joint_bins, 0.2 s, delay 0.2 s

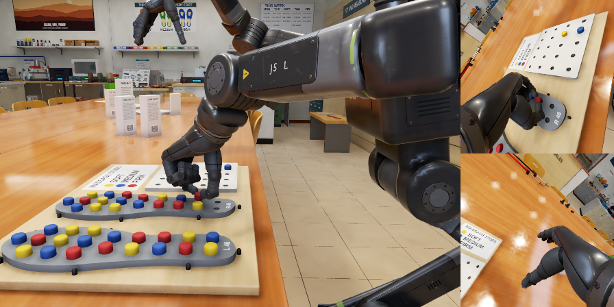R joints 113 27 -64 85 -113 102 -129, 582 -117 323, 0 0 -100, 100 0 0, 96, tips 15 -12 123, 21 106 124, 4 106 125, -13 107 122, -28 104 102. L joints 93 76 -93 126 73 -47 15, 434 237 27, 0 0 -100, -76 64 0, 4, tips 18 -33 106, 18 -60 108, 7 -45 63, -10 -42 56, -22 -42 51. Torso joints 178. Camera 346 770 230, 6 -97 -22, -100 -6 1

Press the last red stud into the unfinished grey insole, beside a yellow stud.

128 128 128 128 128 128 128 255 128 128 128 128 128 128 128 128 128 128 128 128 128 128 128 128 128 128 128 128 128 129 0 128 128 128 128 128 128 128 128 128 128 128 128 128 128 128 128
